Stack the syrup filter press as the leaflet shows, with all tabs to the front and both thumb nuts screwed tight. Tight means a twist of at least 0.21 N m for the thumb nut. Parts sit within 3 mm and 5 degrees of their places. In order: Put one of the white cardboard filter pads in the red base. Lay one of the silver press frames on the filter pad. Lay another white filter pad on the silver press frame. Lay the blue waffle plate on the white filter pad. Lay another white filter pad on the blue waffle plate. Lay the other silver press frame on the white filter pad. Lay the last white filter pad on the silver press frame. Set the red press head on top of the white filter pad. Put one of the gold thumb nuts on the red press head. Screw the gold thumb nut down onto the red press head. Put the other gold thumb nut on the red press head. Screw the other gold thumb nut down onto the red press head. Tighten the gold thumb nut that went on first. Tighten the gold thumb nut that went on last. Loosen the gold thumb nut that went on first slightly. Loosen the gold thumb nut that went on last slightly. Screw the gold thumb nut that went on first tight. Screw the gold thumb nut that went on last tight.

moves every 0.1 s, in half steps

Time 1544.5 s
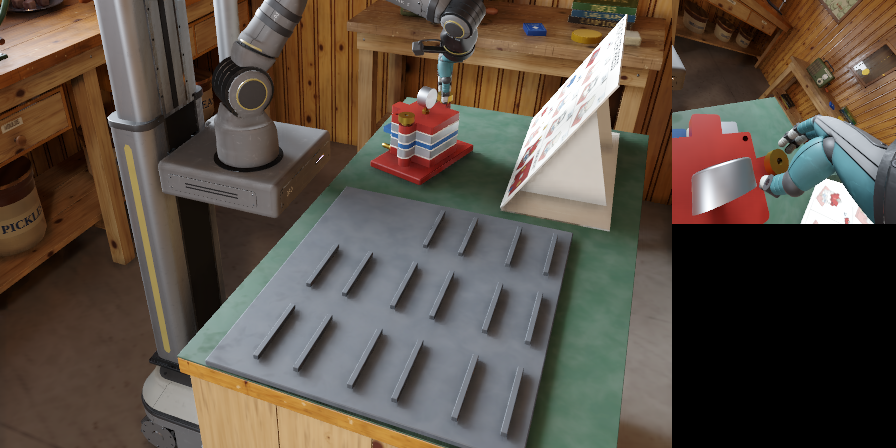C533 R555628572502600498502502600044t513511604i517567605m503567605e487568578

R501500498502410501500
R501500498501424503500
R499500497501442503500
R499500497500462500500e520514489
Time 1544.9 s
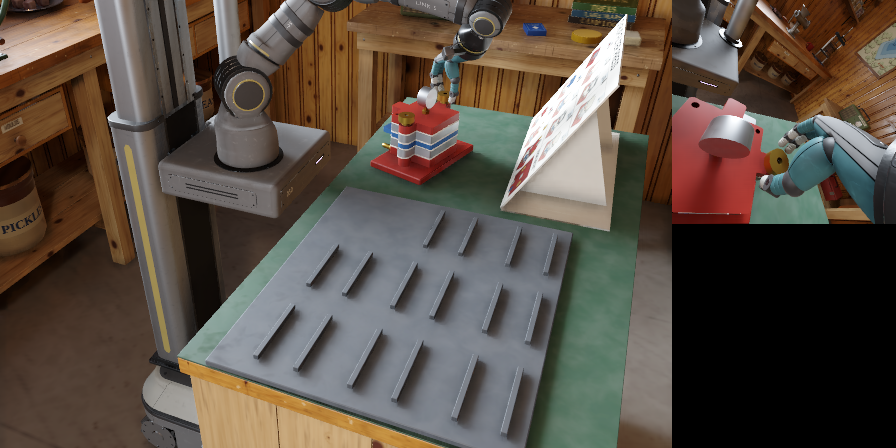C533 R555628572501600500460501592044t513511604i517567605m503567605e496576577

R499500497500480500500
hold
hold
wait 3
R501500498
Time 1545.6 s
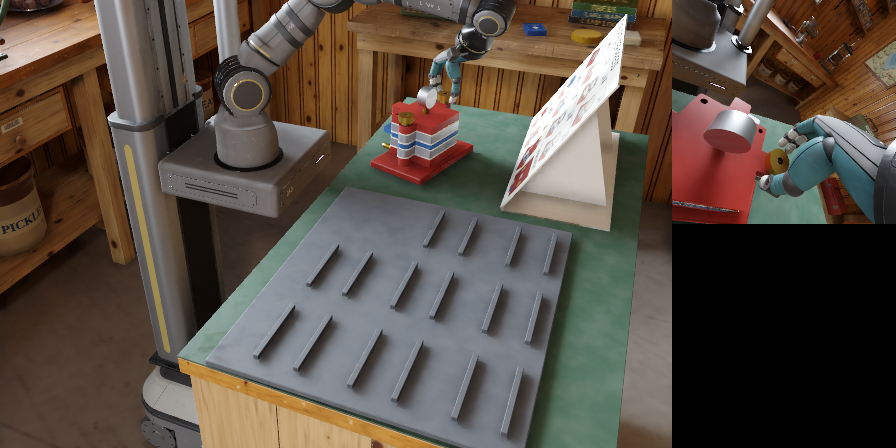C533 R555628572501600500454501589044t513511604i517567605m503567605e498577576

R500502500
hold
R500500500
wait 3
Rt499507500i500495500m500495500
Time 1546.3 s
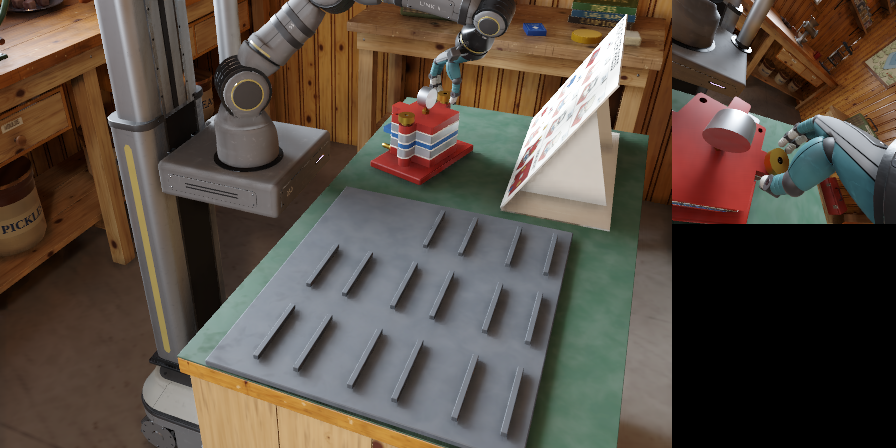C533 R555628572501600499454501589044t513511604i517567605m503567605e498577576

Rt499512500i500489500m500489500
Rt500513500i500488500m500488500
Rt500501500i500499500m501500500
Rt501506498i500498499m501501499
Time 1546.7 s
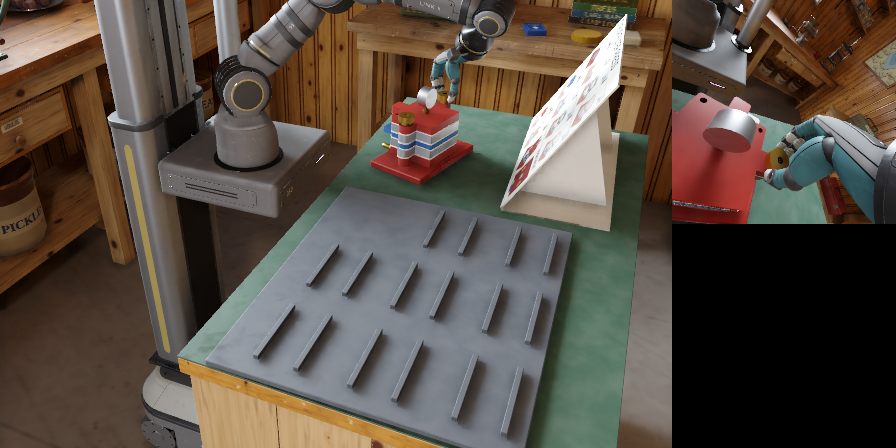C533 R555628572501600499454501589027t513519605i518559605m503558605e498577576

Rt501512497i500494498m501499499
Rt501516496i500491498m500496499
Rt501516496i500491498m500496499
R498498499500504500500
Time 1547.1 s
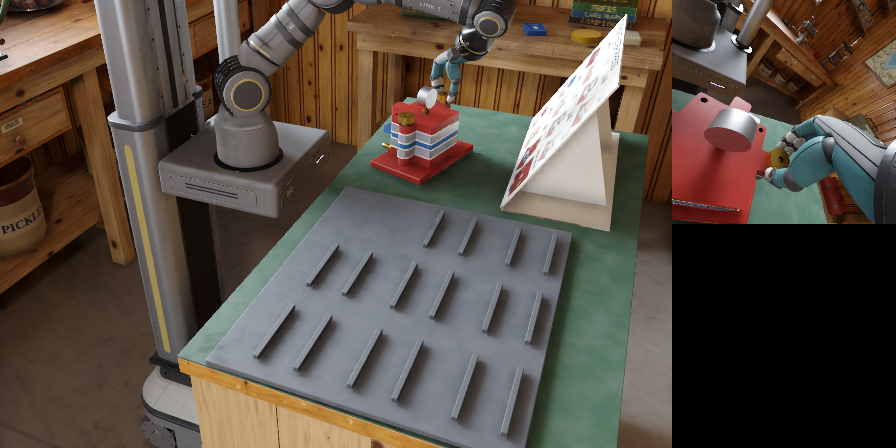C533 R555629572501600499455501589024t513521604i518558605m504558604e498577576

R498498499500512500500t501518495i499489497m500495499
R498498499500526500500
R498498499500538500500t502518495m500494499
R500498500501550498500
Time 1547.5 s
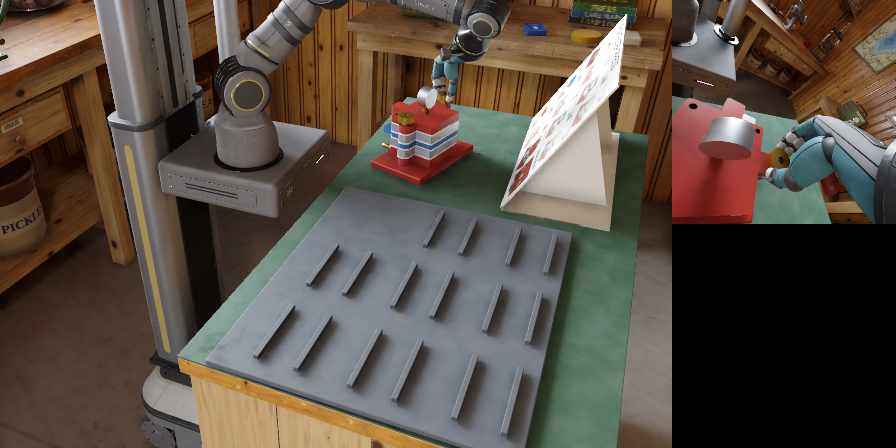C533 R555628572501600499469501595024t512521604i518558605m504558605e496575576

R500500500501560498500
R500500500500568500500
R500498500500572500500
R500498500500572500500
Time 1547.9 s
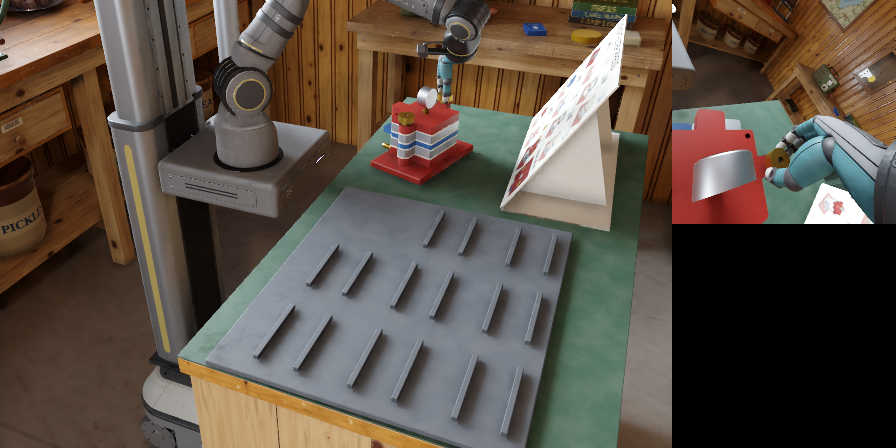C533 R555628572501600499509501600024t513521604i518557605m504558605e488569576

R500498500500572500500e439466504
R500498500500570500500
R501498498500570500500
R499498497500570500500
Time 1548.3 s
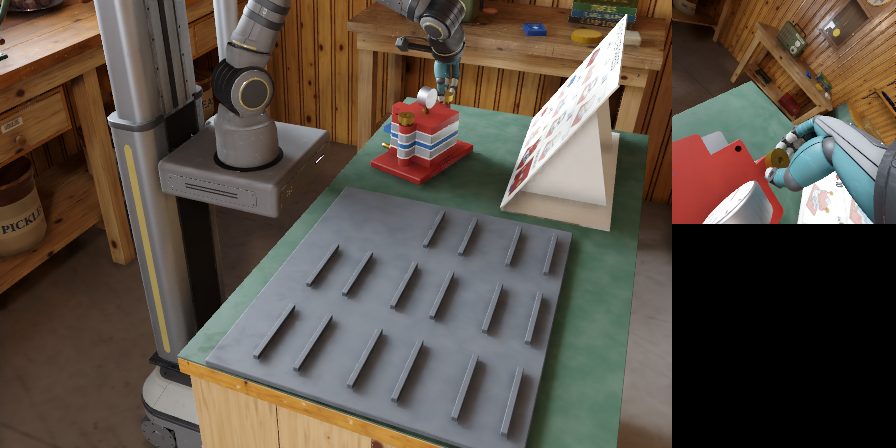C533 R555628573500600498549501587023t513521604i518557605m504558605e478563576

R499498497500572500500
R499498497500572500500
R499498497501572498500
R499500497500572500500
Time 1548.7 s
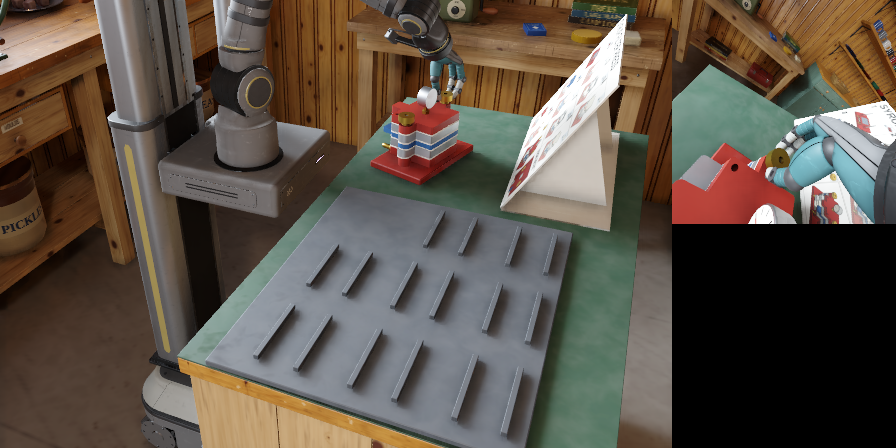C533 R555629573500600498581501559023t512522604i518558605m503558605e465559571

R499500497500572500500
R501500498500572500500
R501500498498570499500
R502498496498570499500
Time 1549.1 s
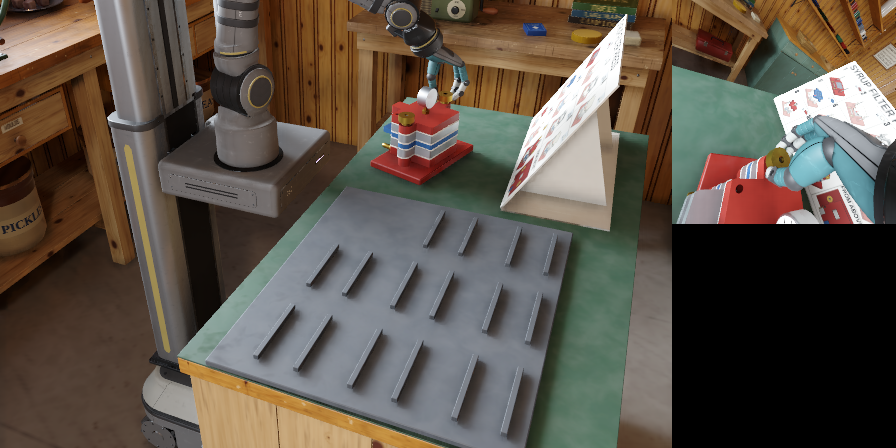C533 R556629573499600499598502520023t513523604i518558605m503559605e457558564

R502498496498570499500
R502498496500572500500
R501500498500572500500
R501500498500574500500
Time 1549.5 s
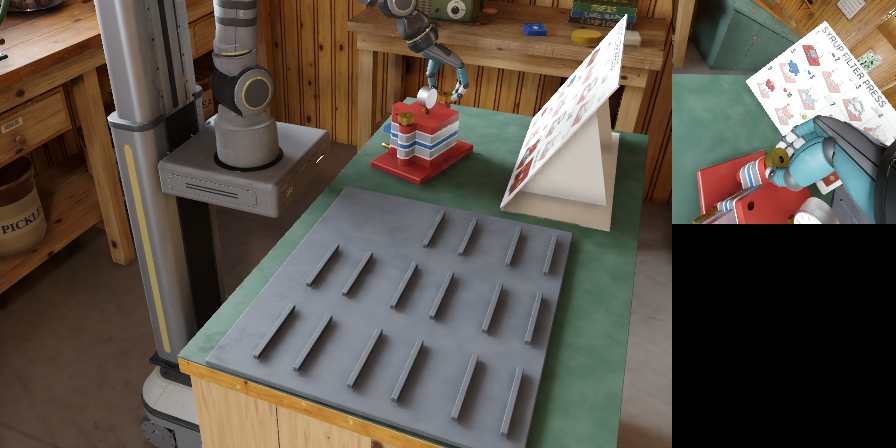C533 R556629573498600499598502479023t513523604i518558605m503559605e456558565

R501500498500574500500t501516495m500493497
R500500496500574500500
R500500496500572500500
R500500496498572499500
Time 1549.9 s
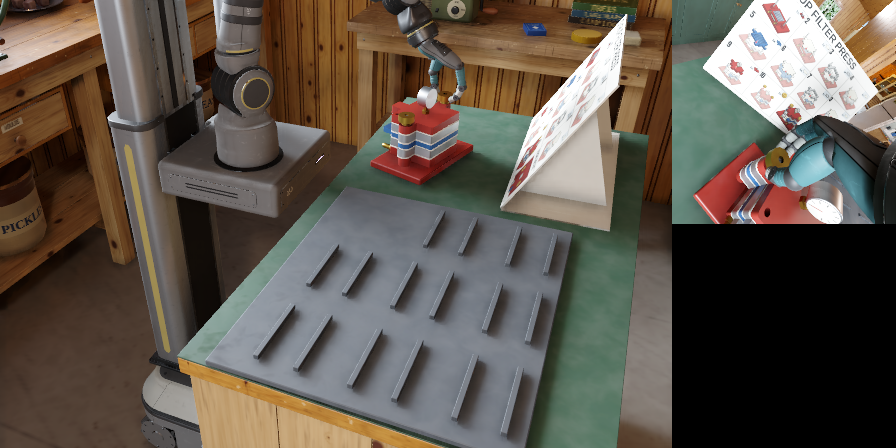C533 R556629573498600500583502445023t513523604i518558605m503558605e459558569

R500500496498572499500
R499500497500574500500
R499500497500572500500
R498500499500570500500
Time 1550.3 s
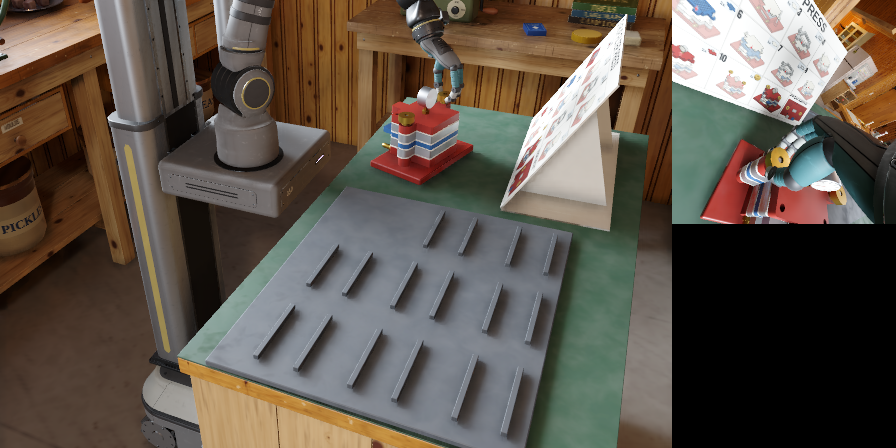C533 R557629572499600500548501412023t514522604i518558605m503558605e466559575

R498500499500562500500
R496500498500552500500e535516535
R496500498500540500500
R496498498500528500500
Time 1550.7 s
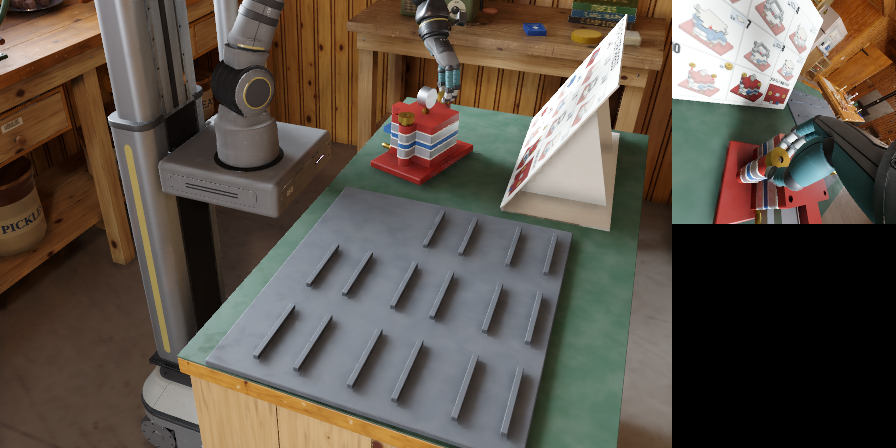C533 R557629572499600500522501402023t514523604i518558605m503558605e473562581

hold
Rt499516495m501493498
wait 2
Rt499508498i500494499m500496499
Rt501500500i499500500m499500500
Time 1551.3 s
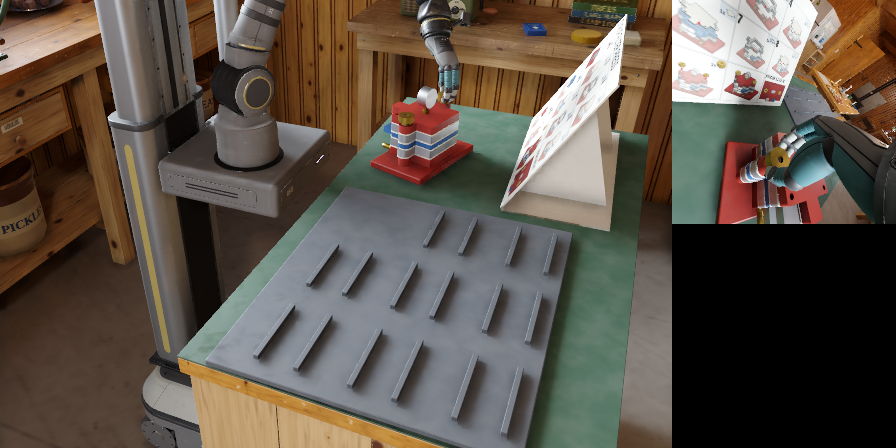C533 R557629572499600500515500401024t514522604i518559605m504558605e474563582

Rt500499500i500501500m500501500
Rt500499500i500502500m500502500
Rt499498500i500502500m500502500
Rt499497500i500502500m500503500
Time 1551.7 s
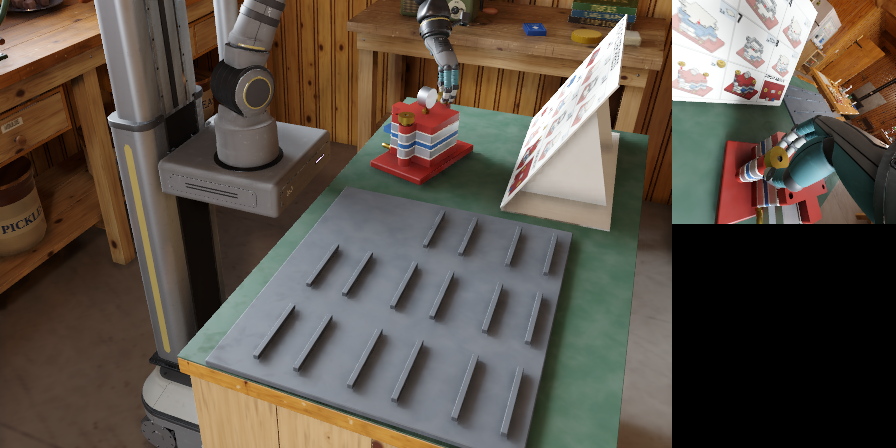C533 R556628572499600500515500401028t515520604i518561605m503560605e474563582

Rt499490500i499508500m500507500
Rt499491500i499509500
Ri500506500
Ri500501500
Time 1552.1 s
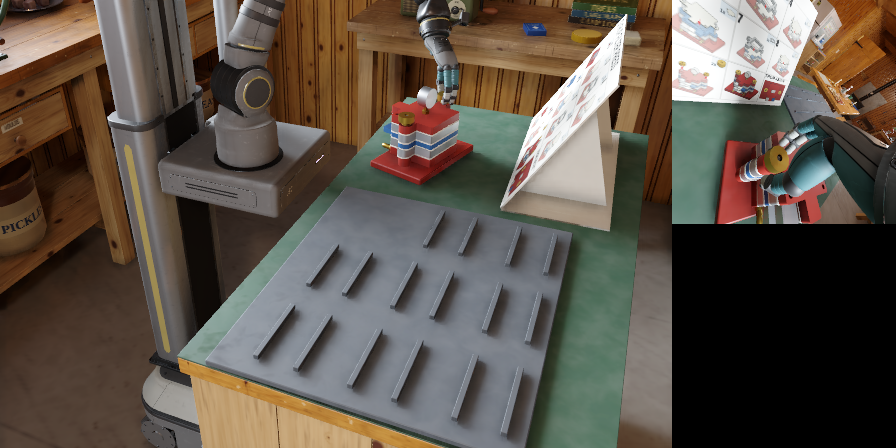C533 R556628572499600500516501401044t513511604i518569605m503567605e474563582

Ri500498500
Ri500498500
R501500498500494500500
R499500497500482500500
R499500497502464501500
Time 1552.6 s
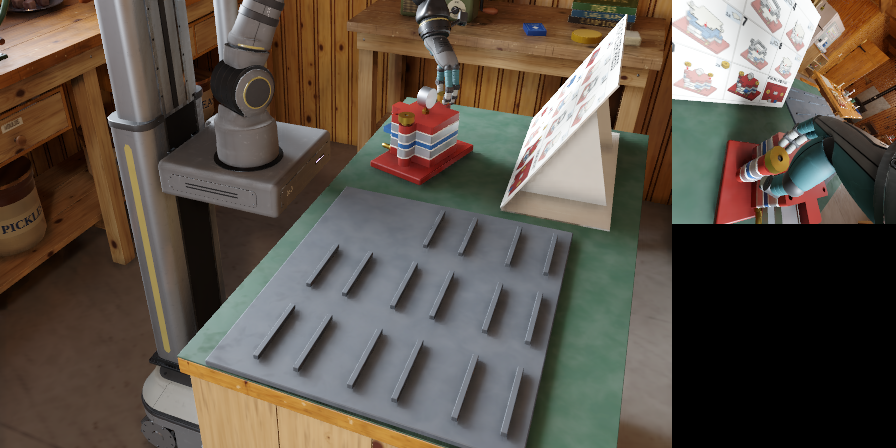C533 R556629572499600500521501402044t513511604i518568605m503567605e473562581

R497500497502444501500
R499500497500426500500
R499500497500412500500
R499498497500404500500
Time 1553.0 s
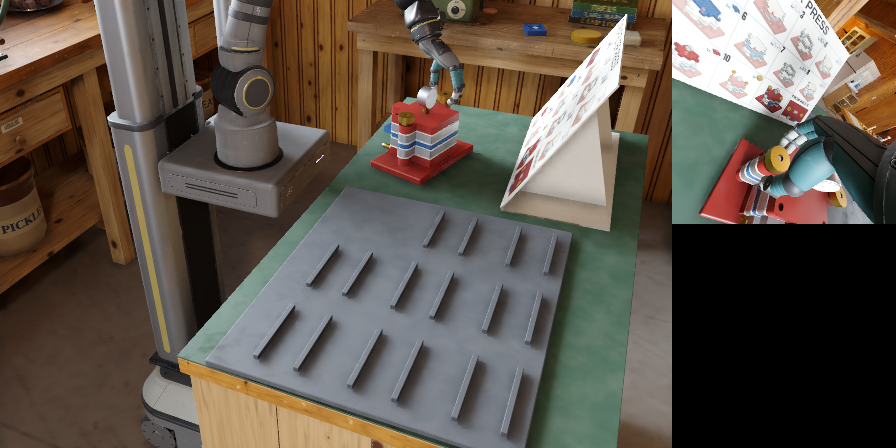C533 R556629572498600500561501421044t513511604i518568605m503567605e466559575

R499498497500400500500
R499498497500398500500
R499498497500396500500
R499498497503398499500
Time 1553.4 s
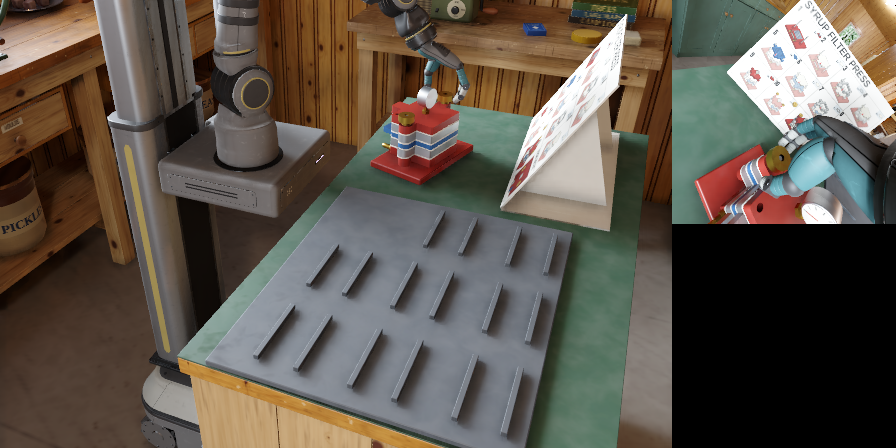C533 R556629573498600499595502470044t513511604i518568605m503567605e457558567

R502498496503404499500
R502498496503408499500e503502477
R502498496500408500500
R502500496500406500500
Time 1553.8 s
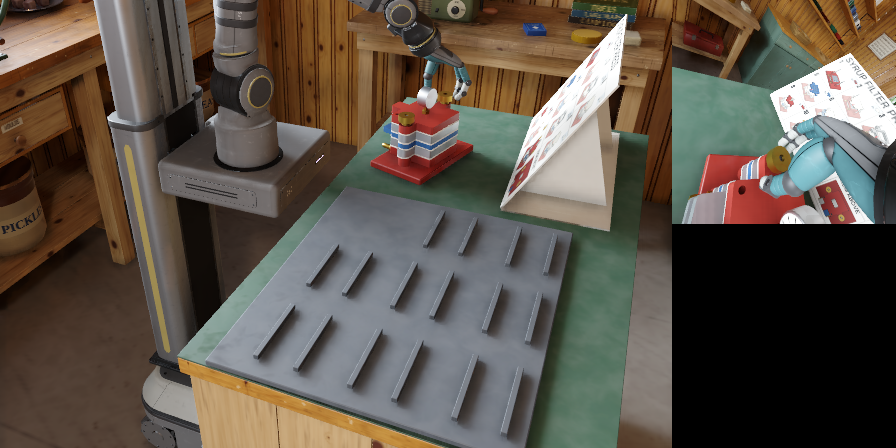C533 R555629572498600498597503525044t513511604i518568605m503567605e456558563

R502498496500402500500
R503496499502398496500
R504494502502394496500
R504498502503394497500
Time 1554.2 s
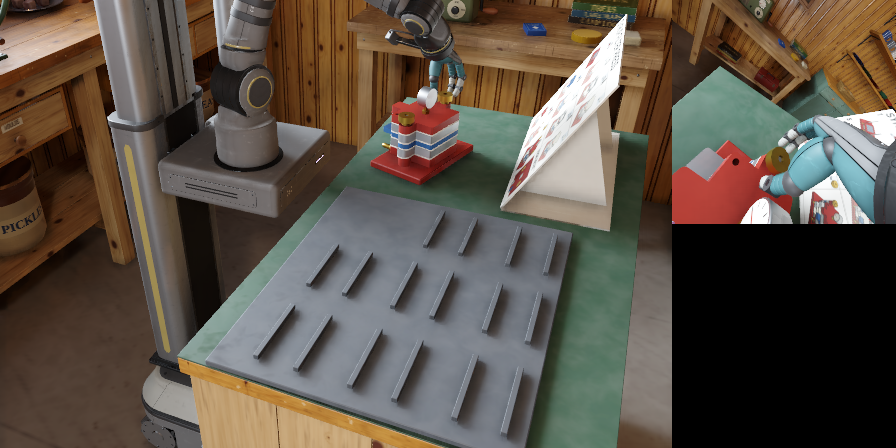C533 R555628572500600497566502575044t513511604i518568605m503567605e468560574

R502500501503394499500
R501502498502394501500e605550520
R501502498502396501500
R501502498501398503500
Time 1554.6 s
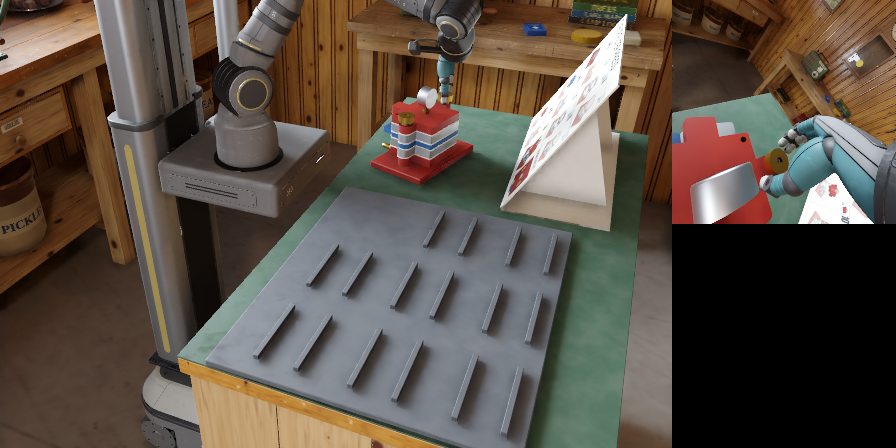C533 R555628572502600498510502599044t513511604i518568605m503567605e485567579

R499502497501406503500
R500500496501416503500
R500500496502434501500
R501500498500450500500
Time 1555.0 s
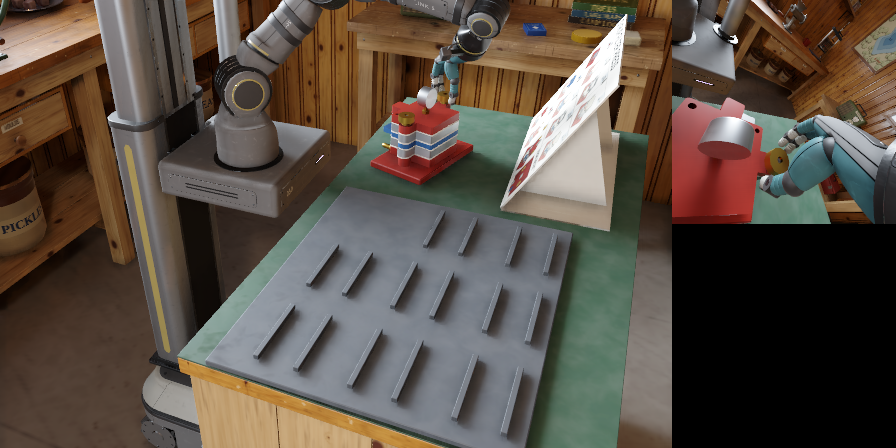C533 R555628572501600499466501594044t513511604i518568605m503567605e496575577

R500500500500472500500
hold
hold
hold
R499498497500500500500t499506500i500494500m500495500
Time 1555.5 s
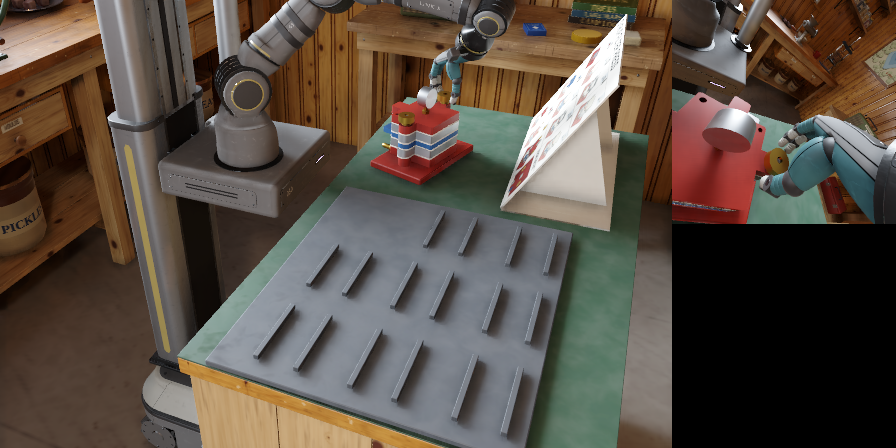C533 R555628572501600499455501589044t513511604i518568605m503567605e498577576

Rt499512500i500489500m500489500
Ri500488500m500488500
Rt500505500i500495500m500495500
Rt501504499i500498499m500500499
Rt501511497i500494498m500499499
Rt502518495i500489497m500496498
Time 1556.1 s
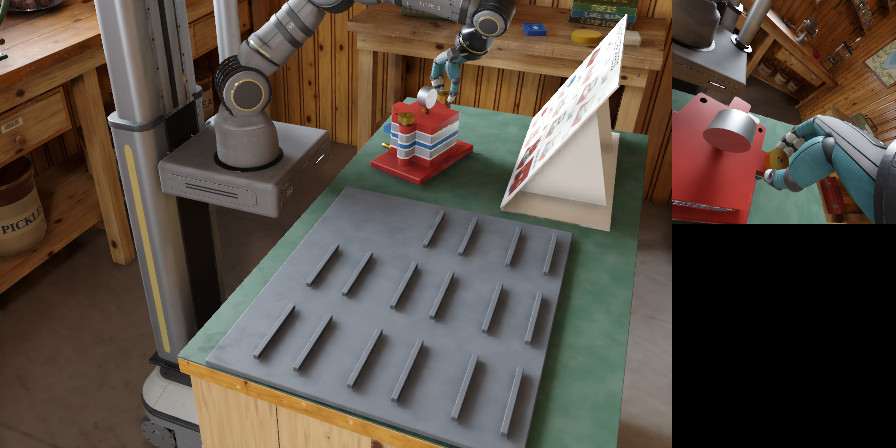C533 R555628572501600499455501589025t512520604i518558605m503558605e498577576

hold
R498498499500504500500t502517495i499488497m500494498
R498498499500512500500t502517495i499488497
R499498497500524500500
R498500499500538500500
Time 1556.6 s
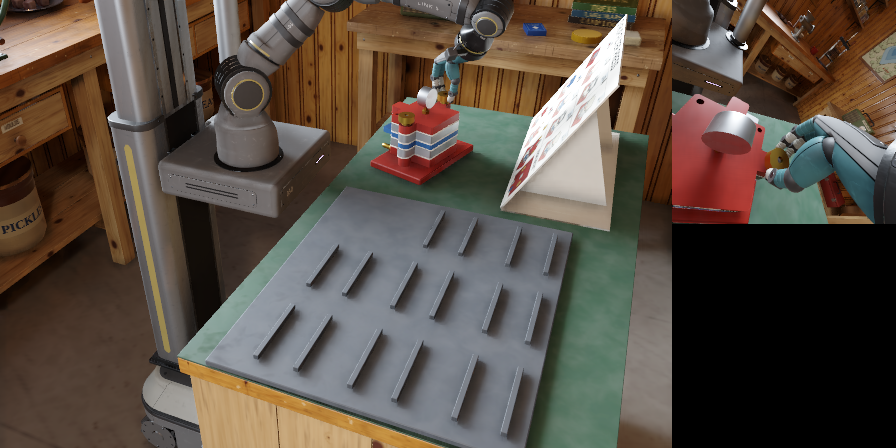C533 R555628572501600499460501592024t512521604i518557605m503557604e497576576

R498500499500552500500
R498500499500564500500
R498500499500570500500
R498498499501572498500e447464507
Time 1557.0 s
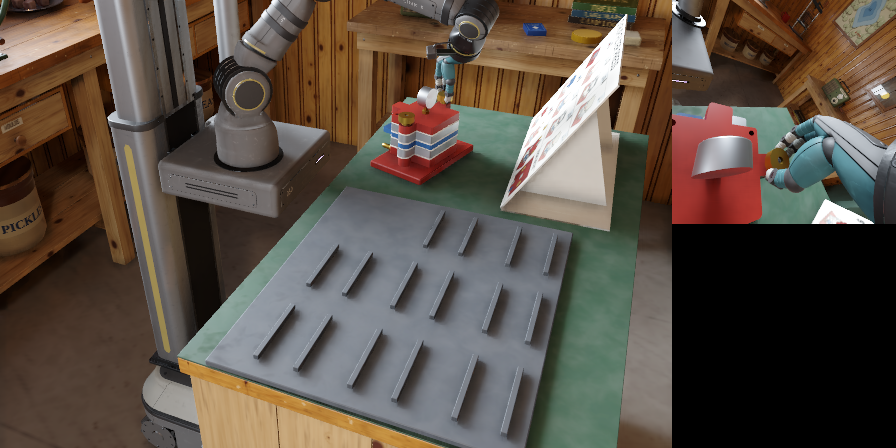C533 R555629572501600499494501600023t511521604i518557605m503557604e490570577

R498500499501572498500
R498500499500572500500
R498500499500572500500
R499500497500572500500
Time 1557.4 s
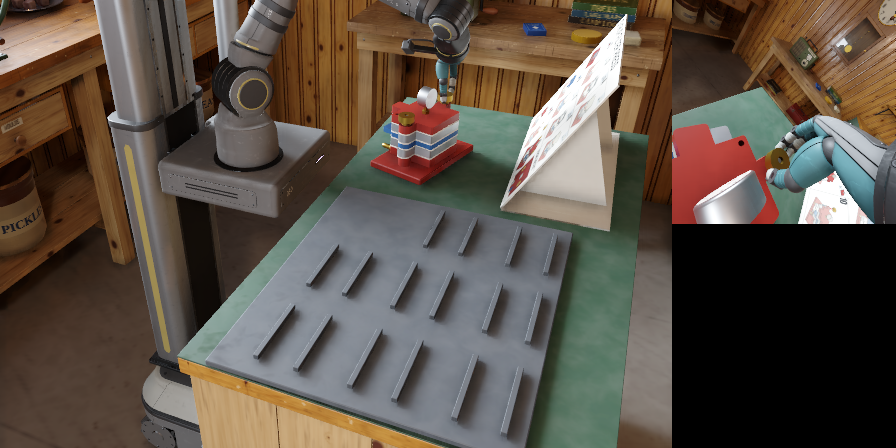C533 R555629572501600498536501593023t511521604i518557605m503557604e480564577

R499500497500574500500t505518495m501495499
R499500497500574500500
R499500497500574500500
R498500499500572500500
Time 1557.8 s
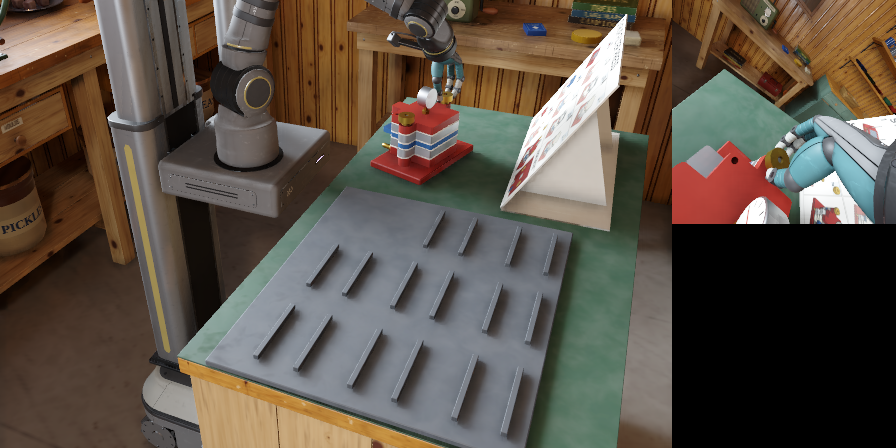C533 R556629572500600499572501569023t512522604i518558605m504558605e468560573

R498502499500572500500
R498502499498572499500
R498500499498572499500
R500500500498572499500t504516495i499486496
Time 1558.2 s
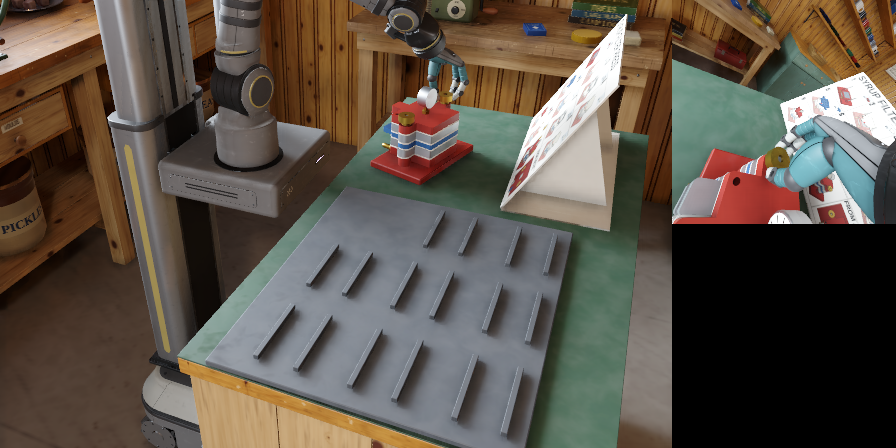C533 R556629572499600499595502533023t512522604i518559605m504558605e458558564

R500498500500572500500
R500498500500574500500
R500500500498574499500
R500500500498574499500
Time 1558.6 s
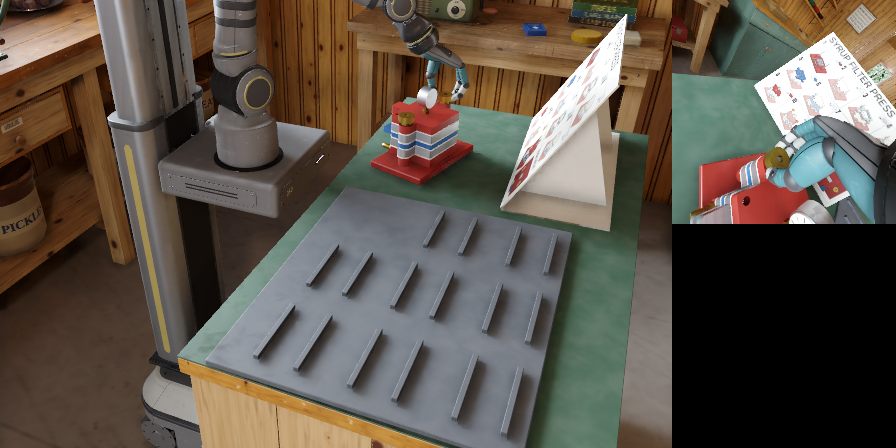C533 R556629572498600500600502495023t512522604i518558605m504558605e455558564

R500500500498574499500
R501500498498574499500
R501500498498574499500
R501500498497574501500
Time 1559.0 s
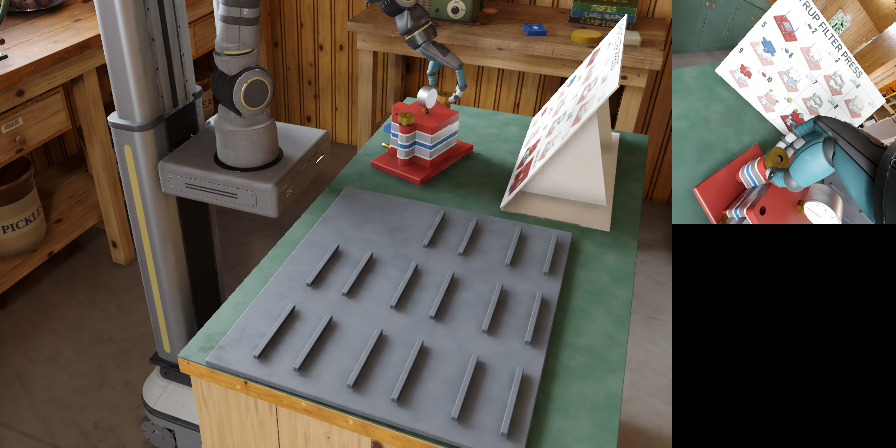C533 R556629572499600500586501449023t513522604i518558605m504558605e458558568

R501500498499574502500
R501500498499574502500
R501500498500574500500
R501500498498572499500
